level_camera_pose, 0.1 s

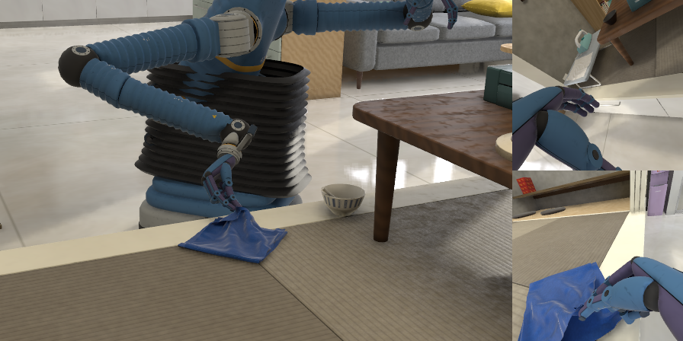R -42 692 1772, 39 63 -68, -89 5 -46, 0, tips 16 29 144, 16 44 144, 6 35 76, -9 35 58. L 551 322 2448, 0 100 0, -94 0 33, 116, tips 15 27 139, 23 -111 142, 6 -111 142, -10 -112 137. Camera 749, 1 32 95, 100 -2 0
R489673693539563432411505454000t500500500i500500500m500500500r500500500 L638581862500600500406500533116t500500500i500500500m500500500r500500500

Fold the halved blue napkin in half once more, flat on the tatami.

R489675694539559429411505455000t499510500i502489495m501500496
